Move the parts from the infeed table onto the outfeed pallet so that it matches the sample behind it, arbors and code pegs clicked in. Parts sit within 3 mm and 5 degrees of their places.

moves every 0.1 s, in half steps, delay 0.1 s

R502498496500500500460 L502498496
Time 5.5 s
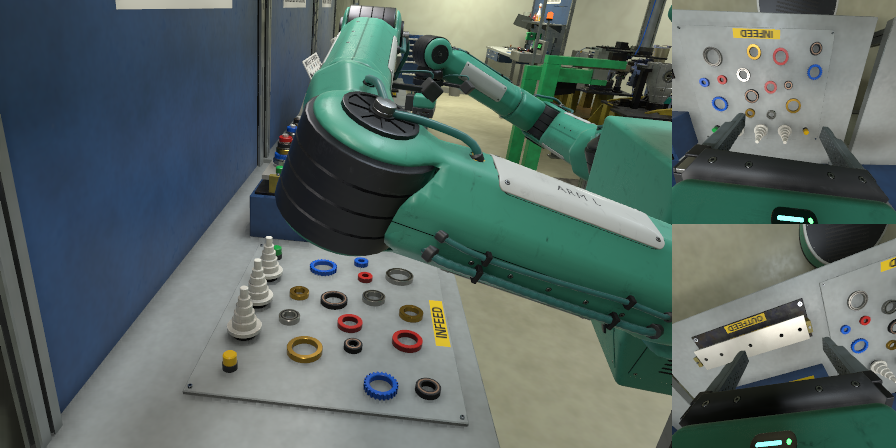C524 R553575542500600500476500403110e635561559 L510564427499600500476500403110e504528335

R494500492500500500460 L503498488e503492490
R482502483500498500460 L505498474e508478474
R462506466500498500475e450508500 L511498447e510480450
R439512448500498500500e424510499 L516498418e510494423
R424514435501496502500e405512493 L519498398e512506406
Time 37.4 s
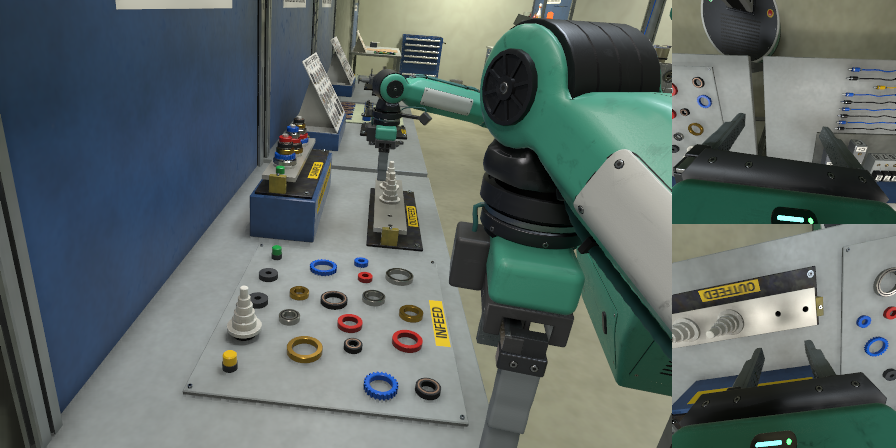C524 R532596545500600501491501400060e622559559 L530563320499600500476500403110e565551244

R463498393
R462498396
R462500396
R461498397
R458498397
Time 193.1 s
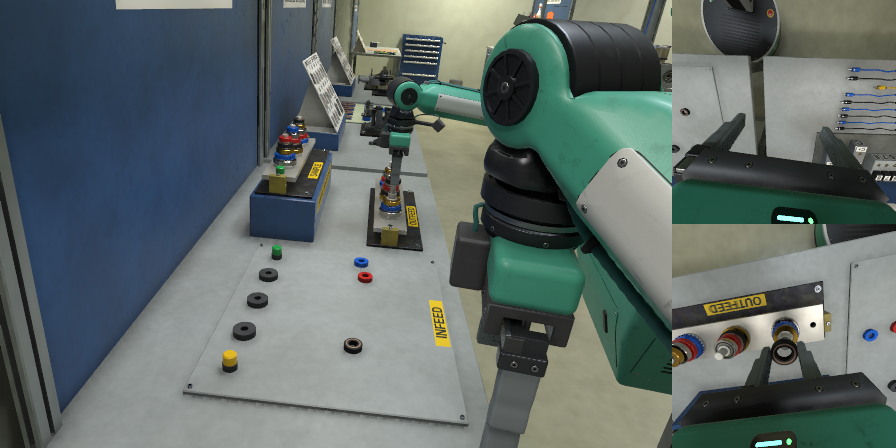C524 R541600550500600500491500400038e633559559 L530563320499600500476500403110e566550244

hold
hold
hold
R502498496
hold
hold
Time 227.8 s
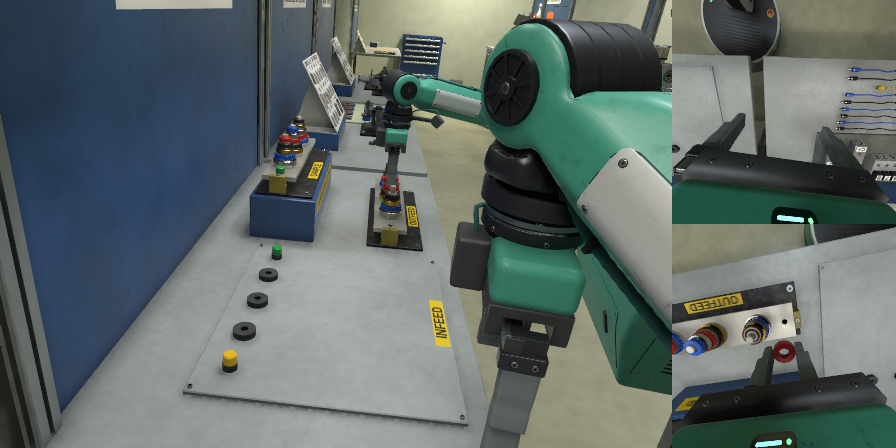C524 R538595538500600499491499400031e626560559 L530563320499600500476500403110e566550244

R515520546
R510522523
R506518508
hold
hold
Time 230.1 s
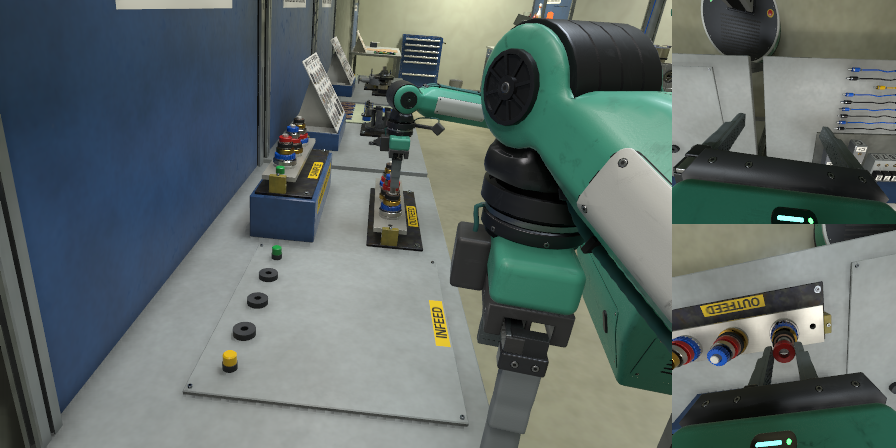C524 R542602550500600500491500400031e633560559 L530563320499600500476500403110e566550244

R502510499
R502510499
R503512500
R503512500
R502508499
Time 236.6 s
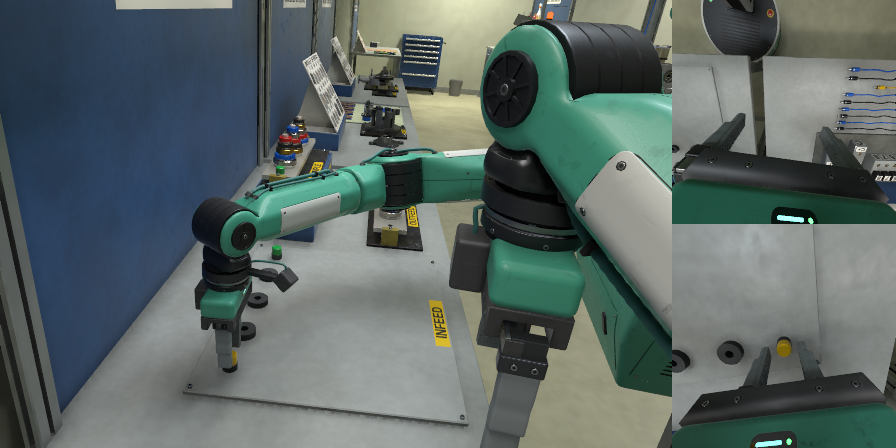C524 R464627406500600500491500400040e531574471 L530564320499600500476500403110e566550244

R503500500
R504498502500500500460
hold
hold
hold
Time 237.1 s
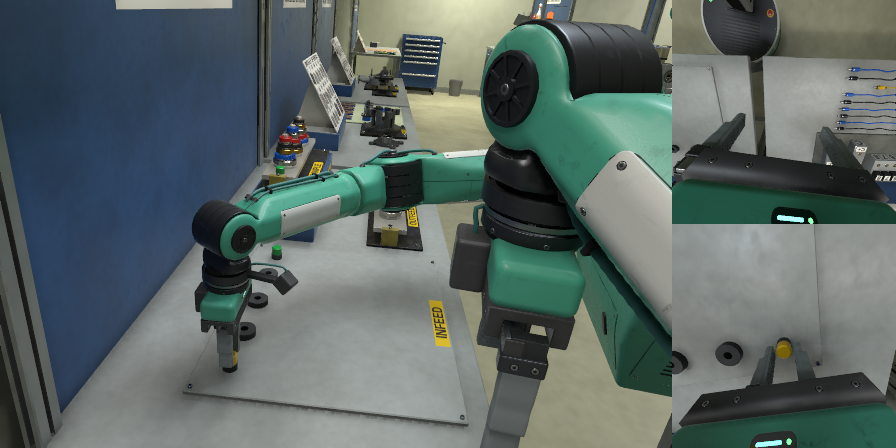C524 R464628406500600500491500400022e531574471 L530563320499600500476500403110e566550244

hold
hold
R503484500
R502464503
R508436514e499468516
R517418530e501460534
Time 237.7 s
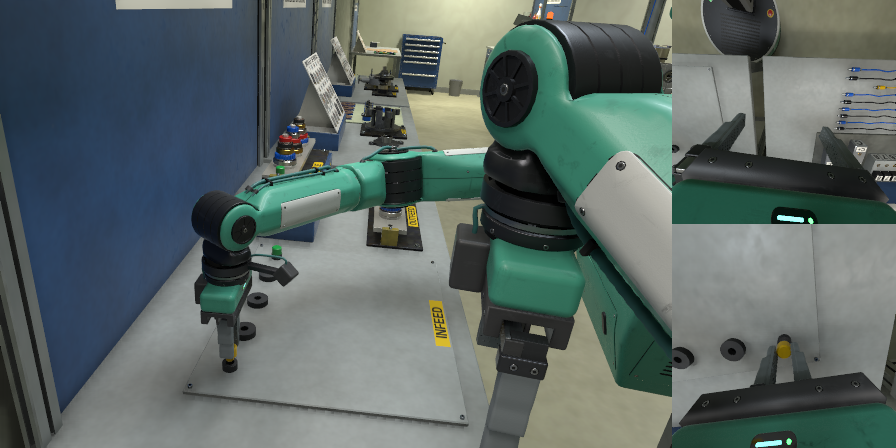C524 R464623407500600500491500400021e531572471 L530564319499600500476500403110e566550244

R532424553e509464566
R545442577
R549460593
R554474599
R557482600
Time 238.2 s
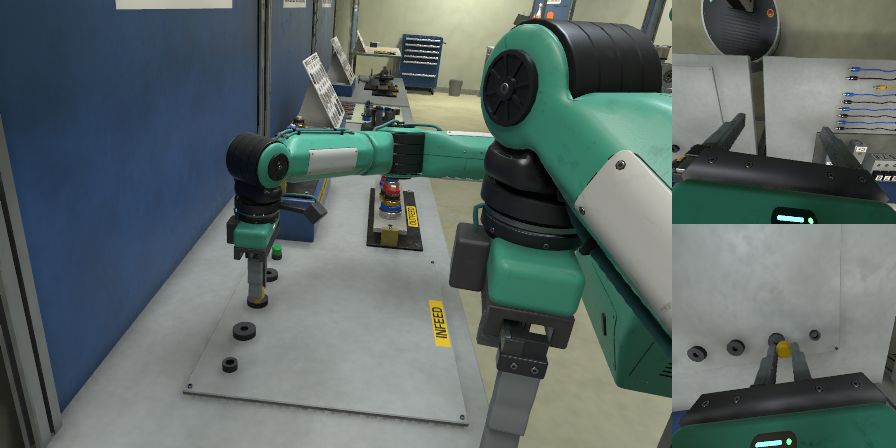C524 R474607425500600500491500400021e534565491 L530563320499600500476500403110e566550244

R557482597e547500593
R556480598e551496589
R556482598e553492585
R556484598
R554480599
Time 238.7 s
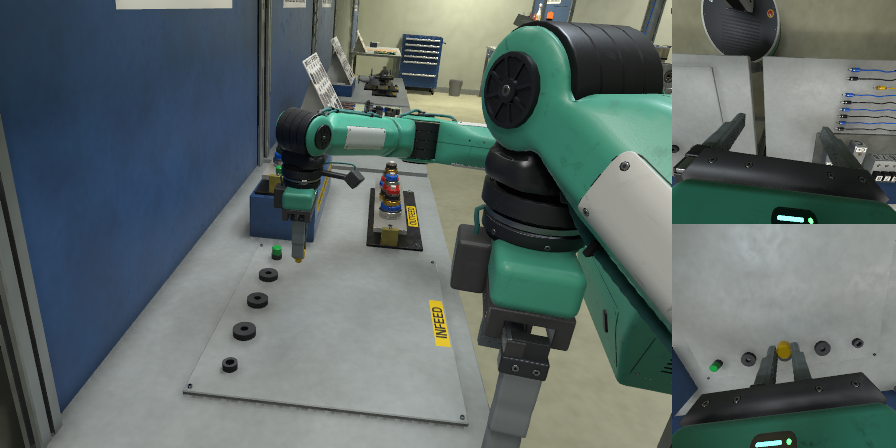C524 R489602452500600500491500400021e548564517 L530564320499600500476500403110e566550244

R554478599
R557482600
R557482600
R554482599
R551482599e583486558
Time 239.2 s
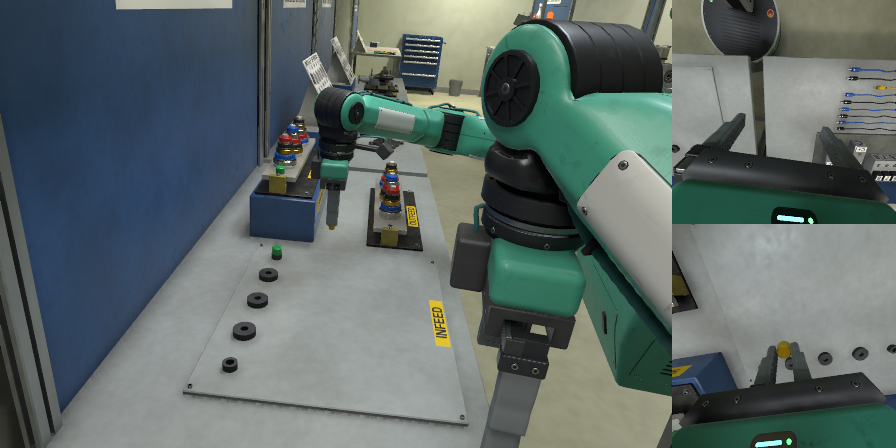C524 R503597478500600500491500400021e568564538 L530563320499600500476500403110e566550244

R550484600
R548486601
R547488603
R540490605
R534494607
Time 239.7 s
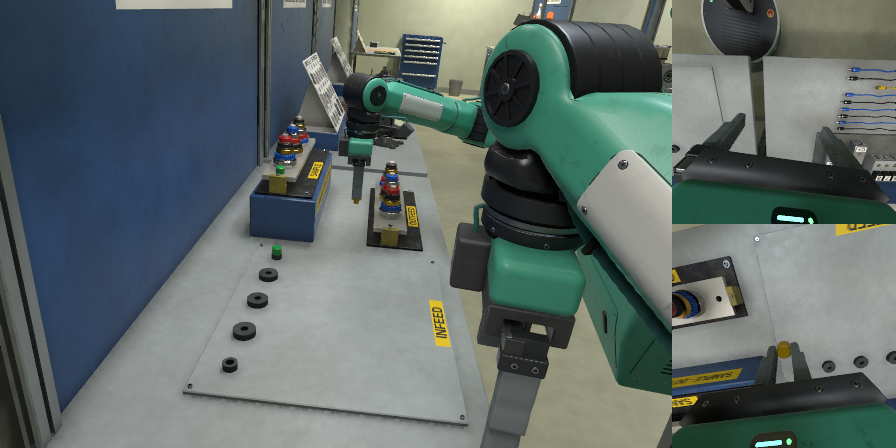C524 R516593506500600500491500400021e591561552 L530563320499600500476500403110e566550244

R533498608
R533498608
R530498607e557490513
R530498607e553486511
R530498607
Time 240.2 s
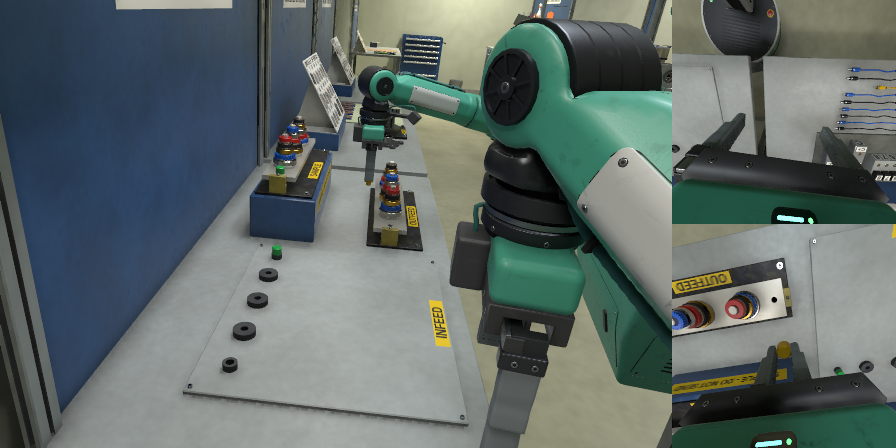C524 R524593533500600499491499400021e611560558 L530563320499600500476500403110e566550244

R530498607
R530498607
R530500607
R529498606
R530498607
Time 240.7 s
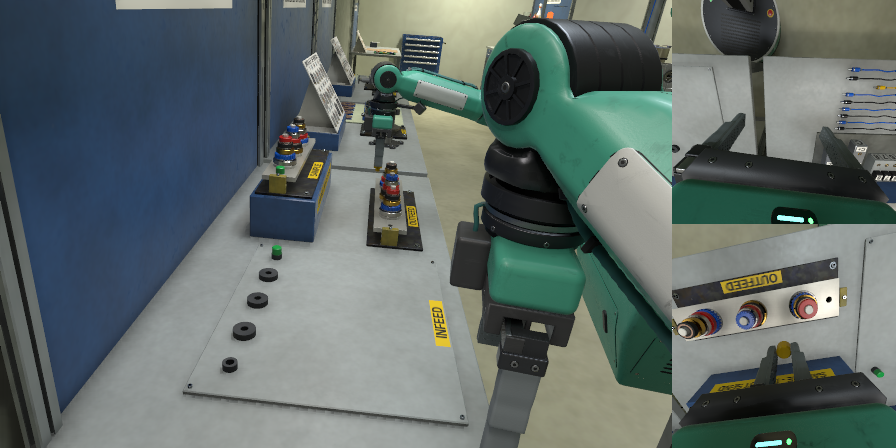C524 R532593566500600499491499400021e622559559 L530563320499600500476500403110e566550244

R529498606
R530498607
R529498606e491492502
R529496606
R527496607
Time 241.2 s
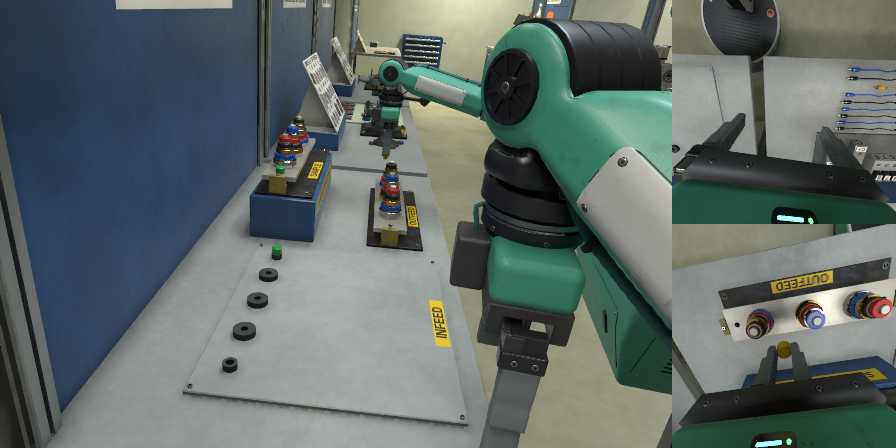C524 R541593596500600499491499400021e624558559 L530563320499600500476500403110e566550244

R528500604
R524510589
R517524570
R510550540
R504574512
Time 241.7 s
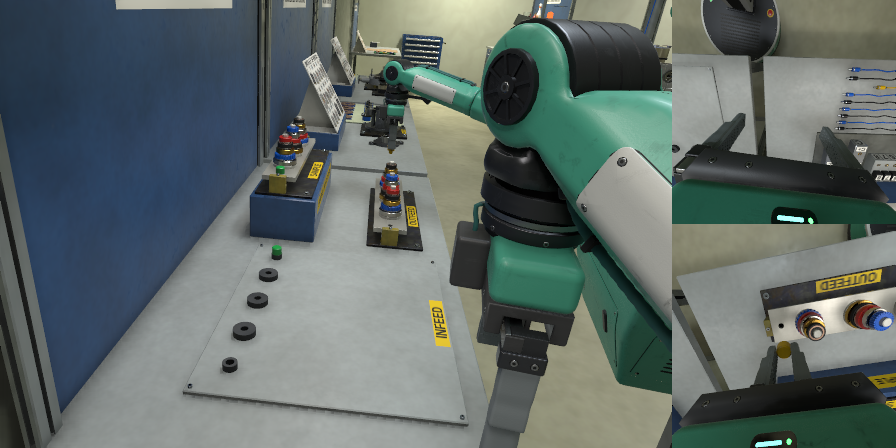C524 R547596619500600499491499400021e615558558 L530563320499600500476500403110e566550244

R502574499
R500558497
R500536497500500500500
R500520497
R500508497
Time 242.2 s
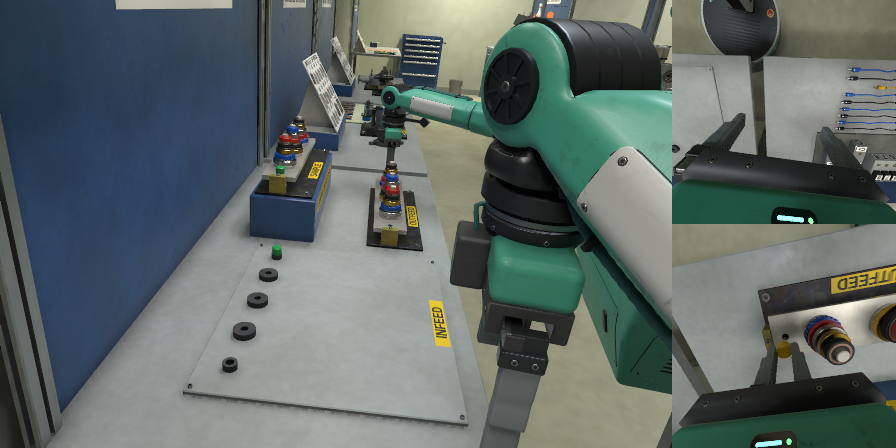C524 R547614621500600500491500400021e616563558 L530563320499600500476500403110e566550244

hold
hold
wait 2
R501498494
R500498493
hold
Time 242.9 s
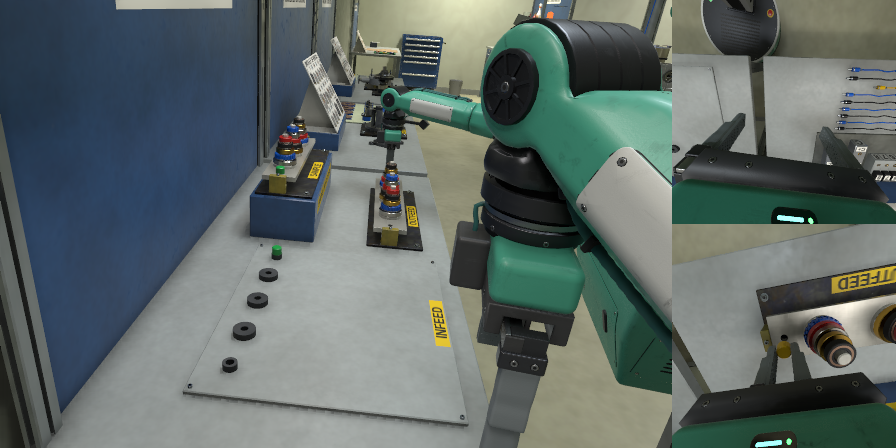C524 R547615620500600500491500400021e616564558 L530563320499600500476500403110e566550244

R503496498
Re500490500
hold
hold
hold
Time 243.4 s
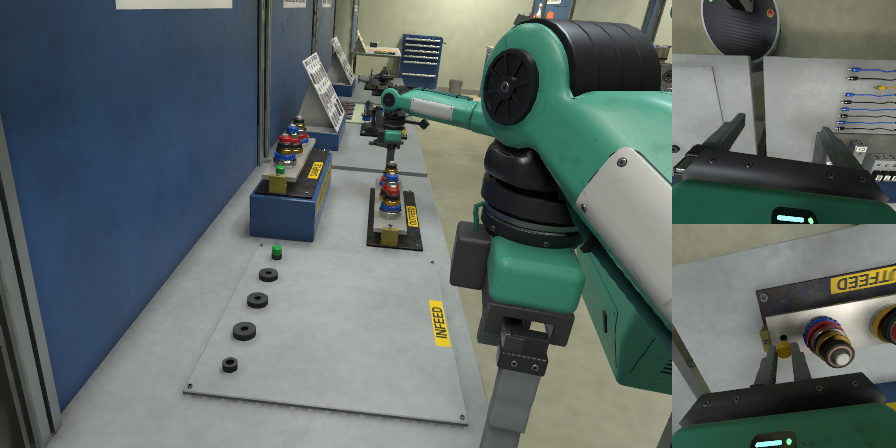C524 R547614620500600500491500400021e617562559 L530563320499600500476500403110e566550244

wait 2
R502498499
R503502498
R506506498
R508508497
R505508496
R503508498
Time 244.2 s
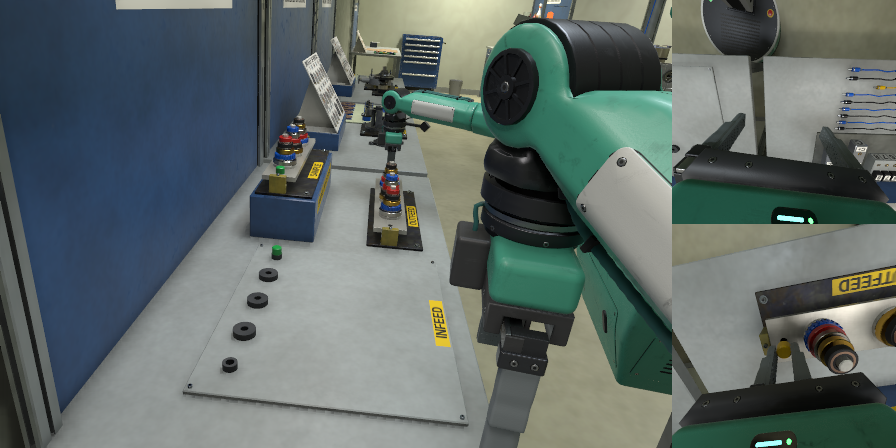C524 R548616620500600500491500400021e618563559 L530563320499600500476500403110e566550244

R502508499
R500508497
R500508497
R502508499
R502510499
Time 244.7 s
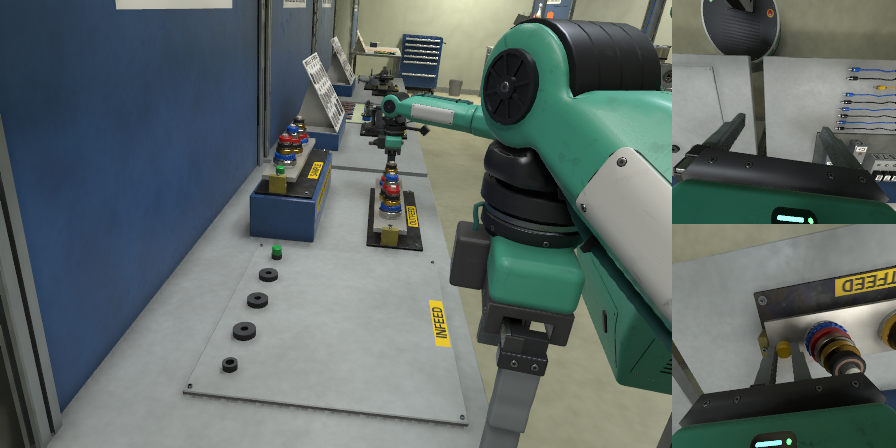C524 R548619620500600500491500400021e618564559 L530563320499600500476500403110e566550244

R502512499
R502514499
R502516499
R502520499
R502520499
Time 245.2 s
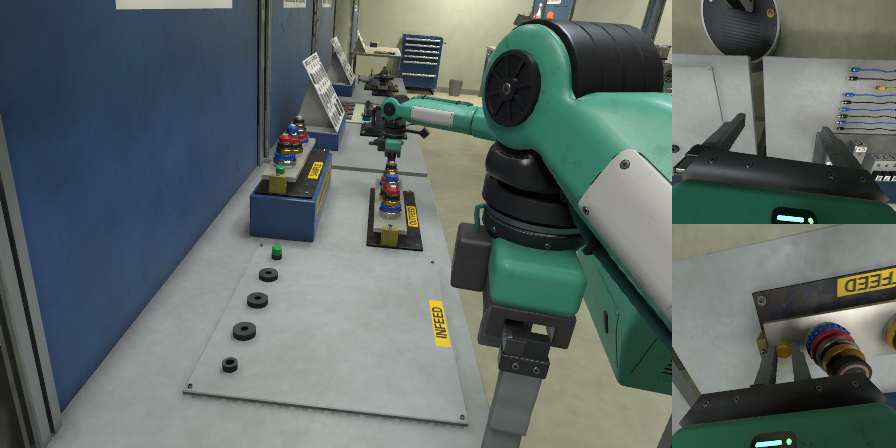C524 R548621620500600500491500400021e617564558 L530563320499600500476500403110e566550244

R502500499
hold
hold
hold
hold
hold
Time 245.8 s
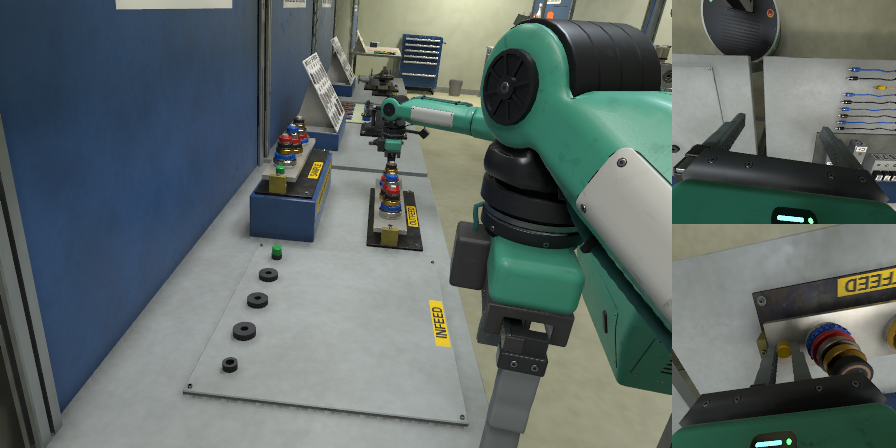C524 R548621620500600500491500400021e617564558 L530563320499600500476500403110e566550244

R500496497
R500494497
hold
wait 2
R502494499500500500515
R500494497500500500510
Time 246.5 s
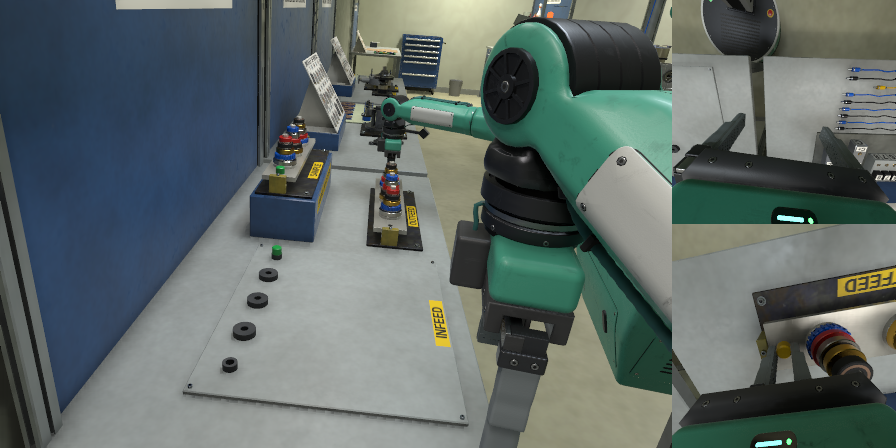C524 R548621620500600500491500400021e618564558 L530563320499600500476500403110e566550244

hold
hold
R504486499
R503466500
R502442499
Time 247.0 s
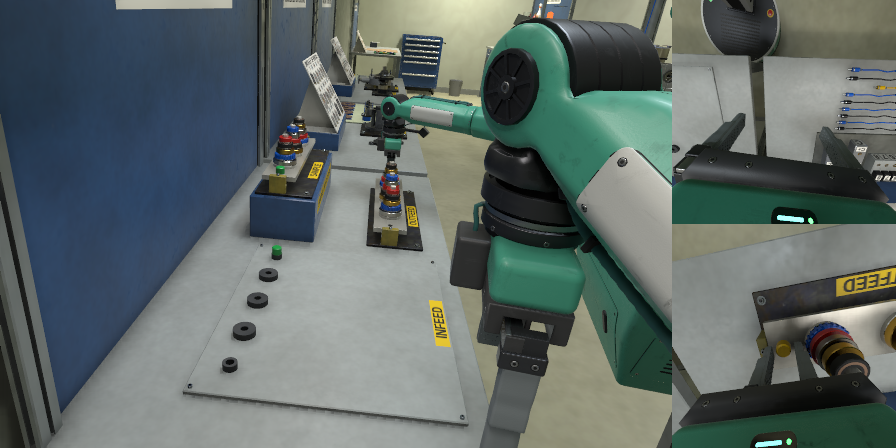C524 R548620620500600500491500400031e617564558 L530563320499600500476500403110e566550244

R500422497
R498416491
R494418479
R490438453
R483464420
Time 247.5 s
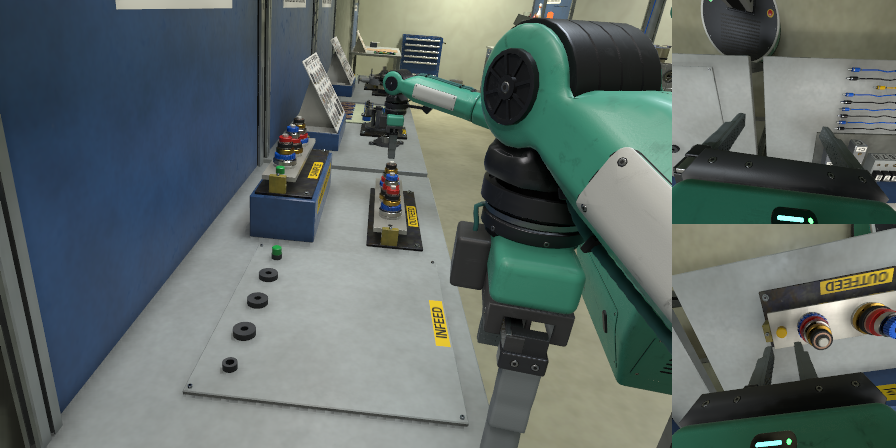C524 R547603619500600500491500400031e617559559 L530563320499600500476500403110e566550244

R476484398500500500510
R473494390e525496504
R473498390
R473500390498500501500
R472502389
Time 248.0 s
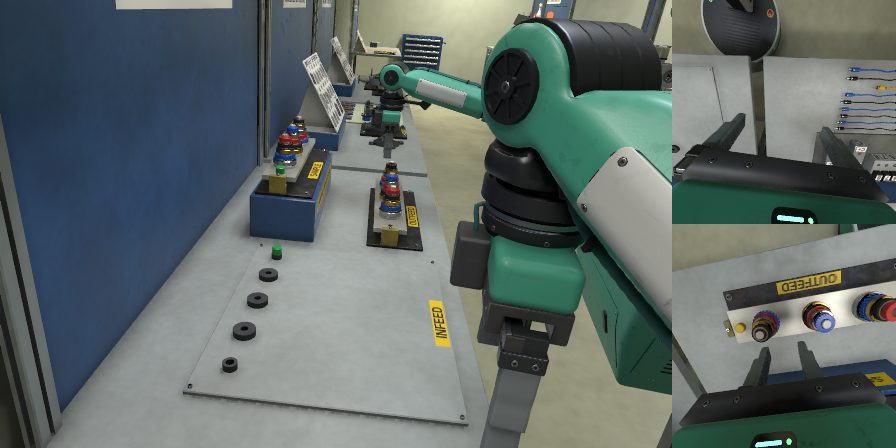C524 R540596593500600501491501400041e625558559 L530563320499600500476500403110e566550244

R472500389
R472500389
R473500390
R473500390e472500499
R472498392
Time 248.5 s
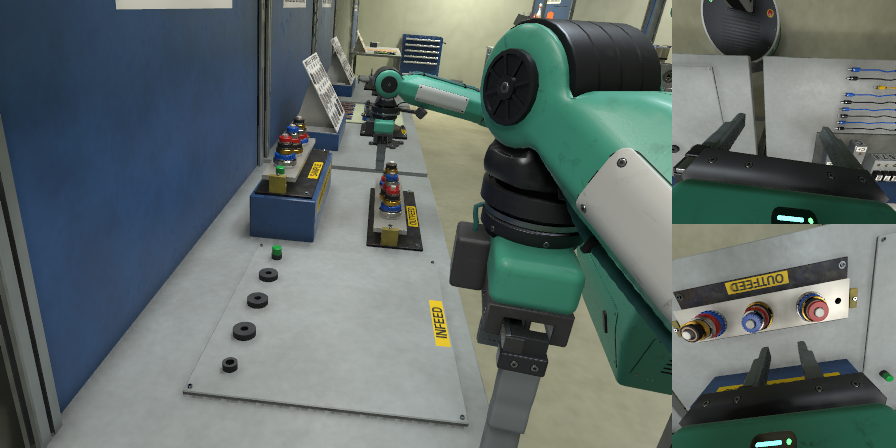C524 R533596566500600501491501400041e623560559 L530563320499600500476500403110e566550244

R472498392
R472500389
R474500392
R474498392
R471498394e438502487
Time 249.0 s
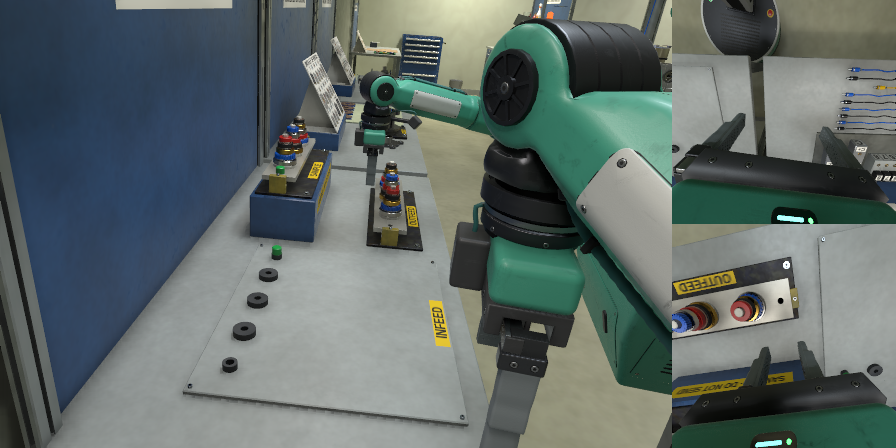C524 R524596533500600500491501400041e611561558 L530563320499600500476500403110e566550244

R467500395e426500481
R456506401e419504475
R441512411
R424518432
R411526457
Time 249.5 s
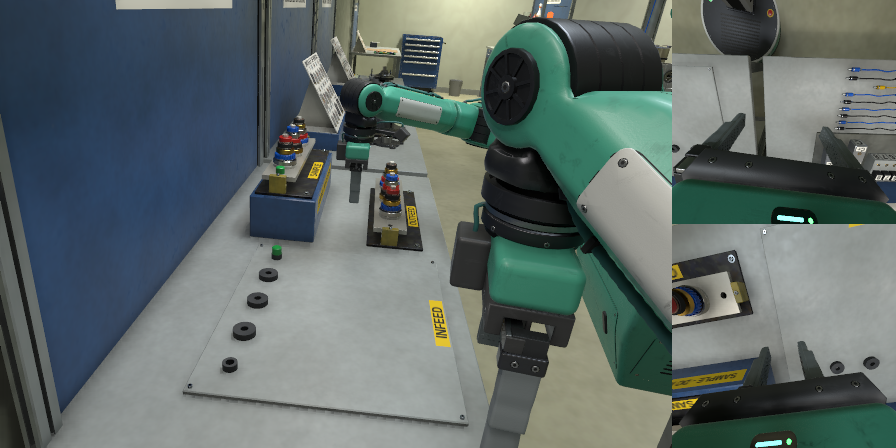C524 R514597508500600500491500400041e590562551 L530563320499600500476500403110e566550244

R402530476
R400532493
R400538503
R404544505e433508447
R421548504
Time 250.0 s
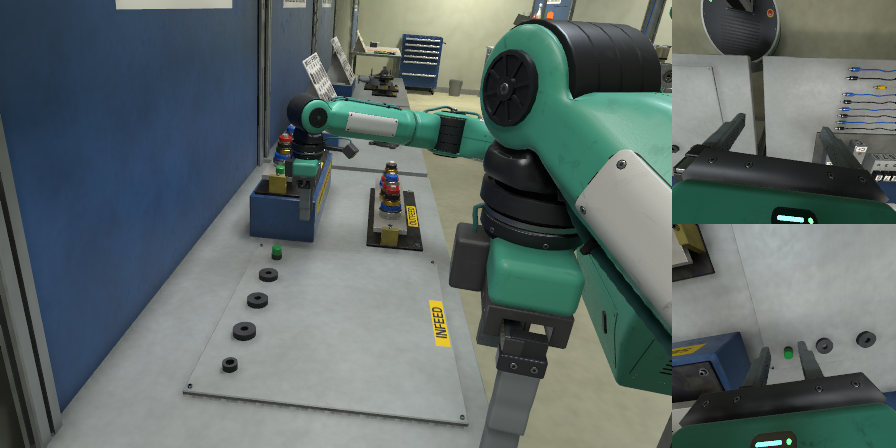C524 R485606499501600500491500400041e568566538 L530563320499600500476500403110e566550244

R451546504
R476540505
R492528506
R500516503
hold
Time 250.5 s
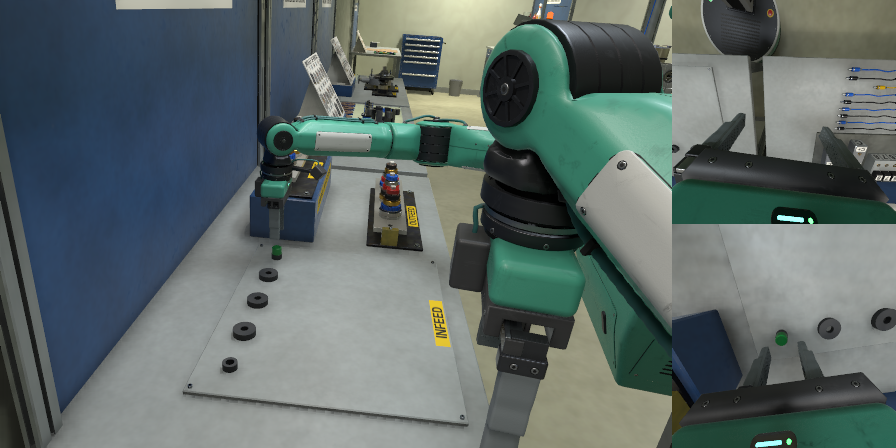C524 R472618500501600500491500400041e560570530 L530563320499600500476500403110e566550244

hold
R502498503
hold
hold
hold
R502500503
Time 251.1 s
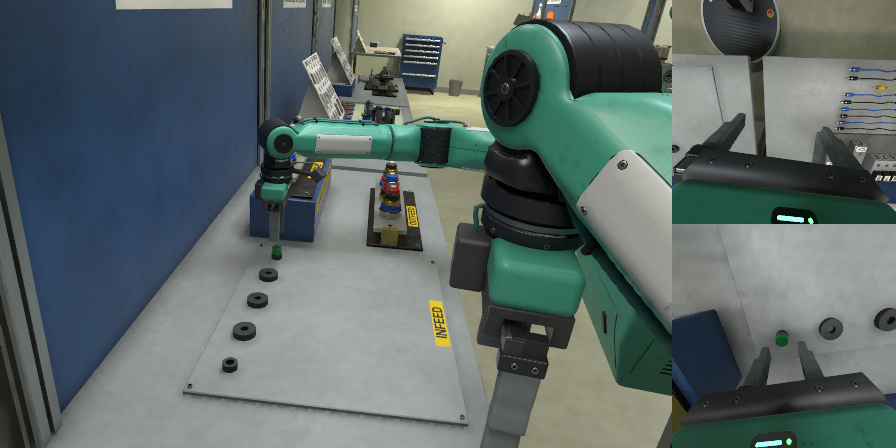C524 R472619500500600500491500400041e560570531 L530563320499600500476500403110e566550244

R504500505
hold
hold
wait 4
R502510503
R502524503
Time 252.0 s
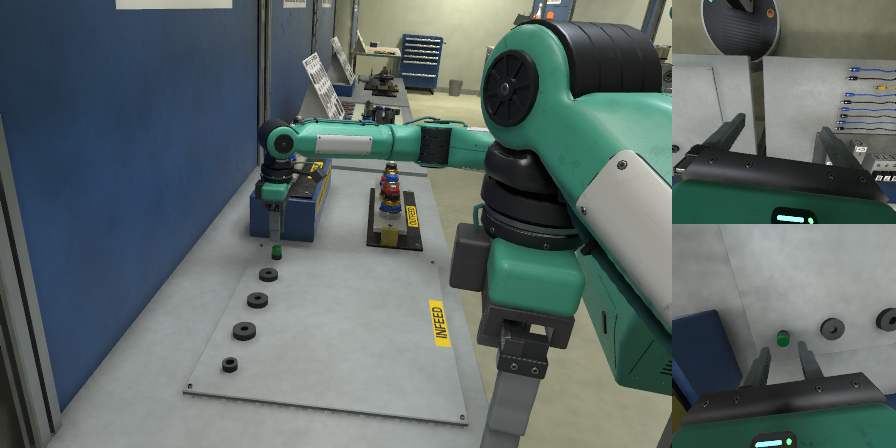C524 R473619501500600500491500400041e560570531 L530563320499600500476500403110e566550244

R502536503
R504538502
R503526500
R503512500
R503504500
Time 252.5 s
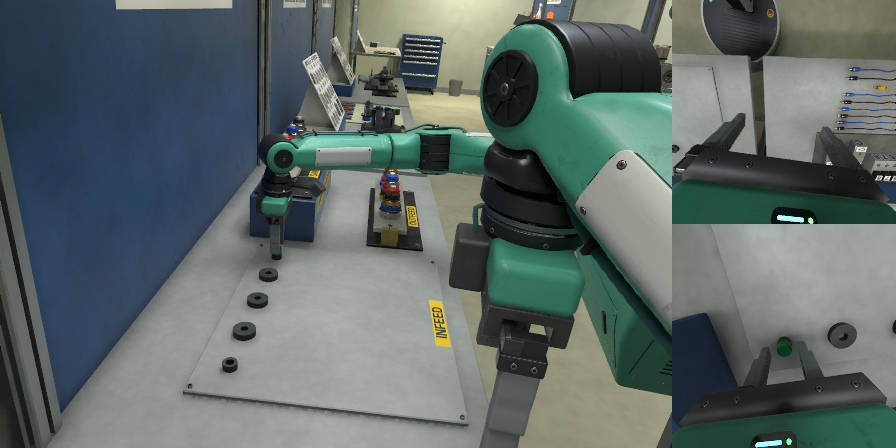C524 R473627501501600500491500400041e561574530 L530563320499600500476500403110e566550244

hold
hold
R503498500498500501460
hold
hold
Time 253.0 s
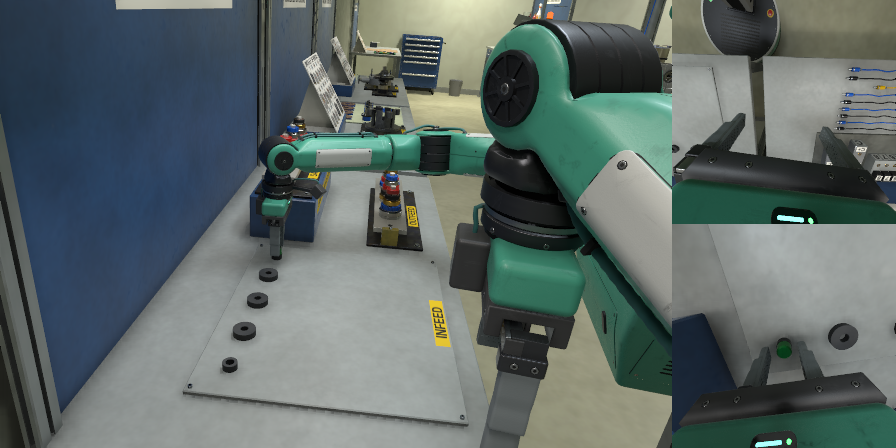C524 R473628501500600499491499400041e561575531 L530563320499600500476500403110e566550244

hold
hold
hold
hold
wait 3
R501484502
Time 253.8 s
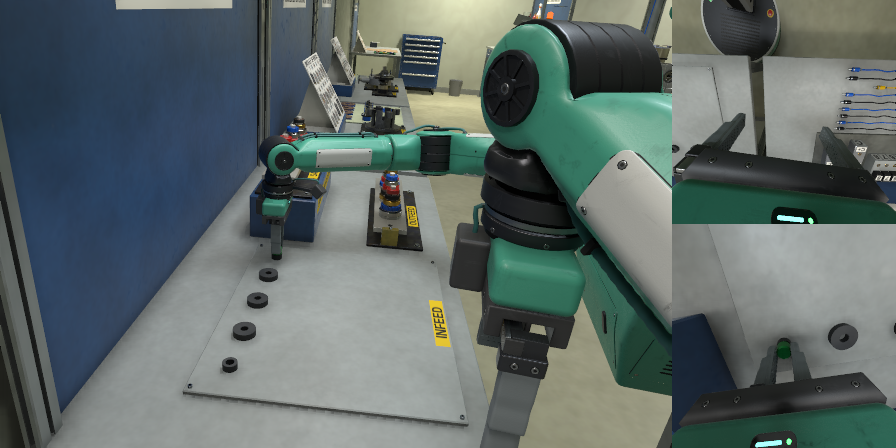C524 R473628501500600499491499400021e561575531 L530563320499600500476500403110e566550244

R503466500
R516440501e506470511
R534424499
R564430499
R592454499
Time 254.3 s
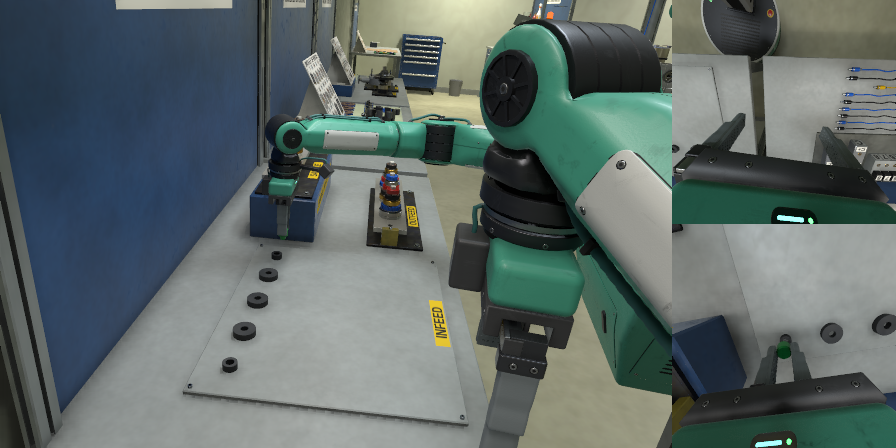C524 R478614501499600500491500400021e563569534 L530563320499600500476500403110e566550244

R607474500
R613490501
R613496511e579498546
R610498523e589492546
R604498542e593490541
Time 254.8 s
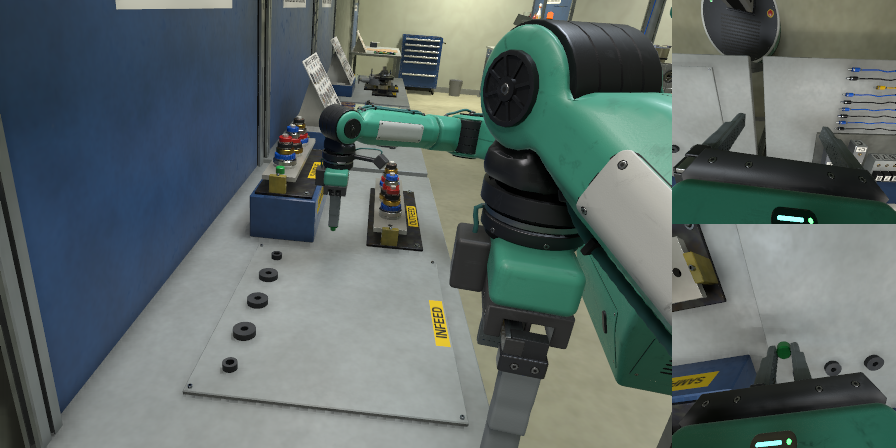C524 R506610502499600500491500400021e584568548 L530563320500600500476500403110e566550244

R596500558e600490538
R583500575e600490530
R573500585e601486525
R567502587
R561504585502500499500
